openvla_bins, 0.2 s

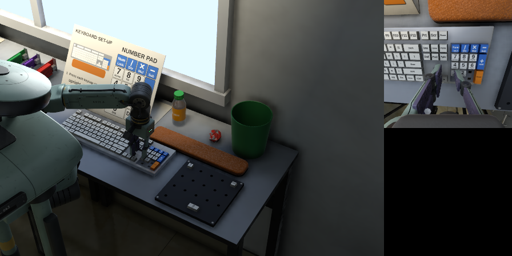R -182 79 1932, -8 73 68, 85 40 -33, 28. Base. Camera 2169, 1 -76 -65

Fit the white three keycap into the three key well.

128 129 129 129 127 129 59 128 128 128
